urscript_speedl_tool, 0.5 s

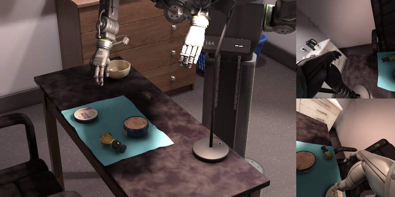R -183 896 1685, 0 100 -2, -31 -2 -95, 60, tips 13 2 105, 20 74 105, 5 75 105, -8 33 56, -18 33 50. L 125 738 1523, -10 99 4, 30 -1 95, 81, tips 13 31 89, 18 -110 90, 3 -111 91, -11 -111 88, -26 -103 72. Camera 1104, -1 51 86, 100 1 0

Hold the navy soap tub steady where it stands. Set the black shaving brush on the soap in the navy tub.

speedl(in_tool([0.064, 0.124, 0.088, -0.05, 0.01, 0.17]), a=5) # right
rq_move(81) # right
set_thumb([0.000, 0.005, 0.000]) # right
set_index([0.000, -0.004, 0.000]) # right
set_middle([0.000, -0.001, 0.000]) # right
set_ring([0.000, 0.002, 0.000]) # right
set_little([0.002, 0.000, 0.000]) # right
speedl(in_tool([0.103, 0.057, 0.196, -0.08, 0.42, 0.14]), a=5) # left
rq_move(0) # left
set_thumb([0.000, 0.000, 0.000]) # left
set_index([0.000, 0.000, 0.000]) # left
set_middle([0.000, 0.000, 0.000]) # left
set_ring([0.000, 0.000, 0.000]) # left
set_little([0.000, 0.000, 0.000]) # left
